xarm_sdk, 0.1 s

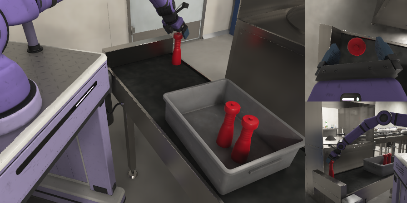R 479 819 177, 24 53 -81, 91 -41 0, 94. Camera 698 -404 654, -22 77 -60, 96 28 0
arm.set_servo_cartesian([479.4, 818.6, 177.1, 179.7, -35.9, 66.2])
arm.set_gripper_position(850)

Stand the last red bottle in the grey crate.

arm.set_servo_cartesian([484.3, 831.0, 155.4, 179.9, -36.1, 66.2])
